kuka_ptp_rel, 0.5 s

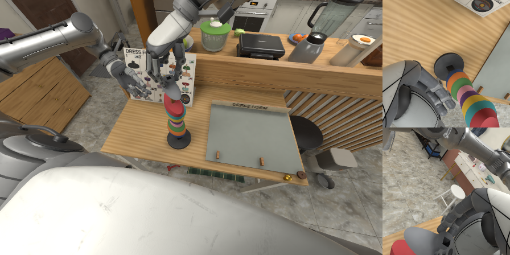R joints 123 28 -106 93 -10 50 95, 406 184 405, 1 3 -100, -68 73 1, 27, tips 15 30 136, 26 72 137, 7 75 138, -11 43 72. L joints 22 88 -18 116 137 -81 99, 431 314 300, -35 -93 -10, -7 -8 99, 27, tips 14 -24 135, 25 -68 137, 7 -66 137, -11 -43 72. Torso joints 812. Base. Camera 120 25 655, 49 16 -86, 31 -95 0

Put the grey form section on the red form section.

R: PTP_REL {A1 -1.03, A2 -0.63, A3 -0.39, A4 0.45, A5 -0.60, A6 -1.41, A7 -0.36}
R: GRIP(12.4)
L: GRIP(26.9)
